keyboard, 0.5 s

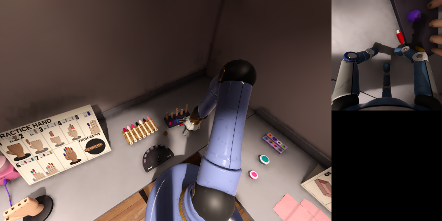R 141 811 511, -12 96 24, 55 -14 83, 43, tips 0 -30 147, 25 14 146, -26 15 146. Base. Head -11 51. Camera 833, 0 78 63, 100 0 0

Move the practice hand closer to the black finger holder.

> d18 r2 s40
